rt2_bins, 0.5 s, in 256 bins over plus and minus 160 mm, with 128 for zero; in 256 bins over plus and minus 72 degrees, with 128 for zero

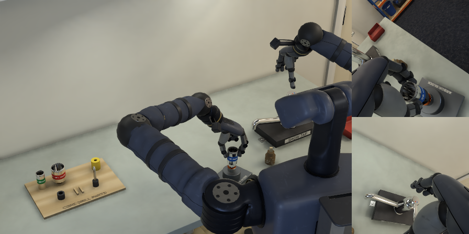R 640 -159 1171, 0 0 -100, 100 0 0, 96, tips 15 -12 123, 21 106 124, 4 106 125, -13 107 122, -28 104 102. L 537 48 971, -1 -1 -100, -4 100 -1, 28, tips 16 -26 124, 24 -70 125, 6 -69 125, -10 -40 63, -21 -39 57. Camera -918 562 2101, 82 -19 -54, -23 -97 -1

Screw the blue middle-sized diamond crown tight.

0 128 128 128 128 128 128 0 128 128 128 128 128 128 128 128 128 128 128 128 128 128 128 128 128 128 128 128 37 220 128 128 128 128 129 128 128 129 128 128 128 126 128 128 126
